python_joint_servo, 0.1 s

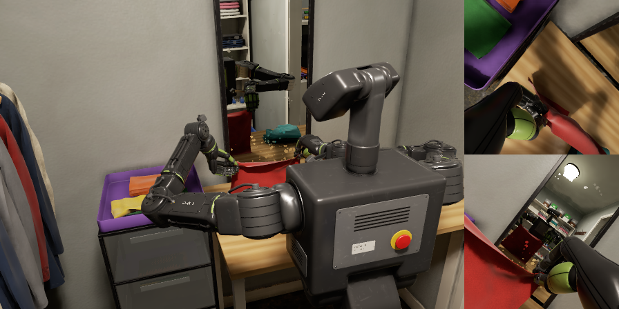R joints 73 44 -80 121 2 -62 80, 564 -78 1036, 65 17 -74, 71 19 68, 0, tips 14 41 125, 21 50 126, 4 50 127, -13 47 122, -28 49 109. L joints 67 44 -47 89 84 -85 112, 564 162 1036, 4 -90 -44, -41 -42 81, 0, tips 14 -49 121, 23 -54 125, 5 -52 126, -13 -47 122, -27 -49 109. Torso joints 404. Base. Camera -583 387 1580, 90 -17 -40, -21 -98 -6
right.servo_j([1.266, 0.767, -1.401, 2.115, 0.036, -1.087, 1.389])
right.gripper.move(0.000)
right.move_thumb(0.014, 0.041, 0.125)
right.move_index(0.021, 0.050, 0.126)
right.move_middle(0.004, 0.050, 0.127)
right.move_ring(-0.013, 0.047, 0.122)
right.move_little(-0.028, 0.049, 0.109)
left.servo_j([1.170, 0.769, -0.812, 1.550, 1.474, -1.488, 1.962])
left.gripper.move(0.000)
left.move_thumb(0.014, -0.049, 0.121)
left.move_index(0.023, -0.054, 0.125)
left.move_middle(0.005, -0.052, 0.126)
left.move_ring(-0.013, -0.047, 0.122)
left.move_little(-0.027, -0.049, 0.109)
torso.move(0.404)
base.move(0.000, 0.000, 0.000)

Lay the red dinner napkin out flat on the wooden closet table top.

right.servo_j([1.192, 0.785, -1.424, 2.193, -0.068, -1.140, 1.428])
right.move_thumb(0.017, 0.061, 0.117)
right.move_index(0.020, 0.038, 0.120)
right.move_middle(0.005, 0.043, 0.123)
left.servo_j([1.132, 0.823, -0.849, 1.662, 1.467, -1.479, 2.025])
left.move_thumb(0.020, -0.073, 0.107)
left.move_index(0.020, -0.036, 0.117)
left.move_middle(0.005, -0.041, 0.120)
left.move_little(-0.027, -0.050, 0.109)
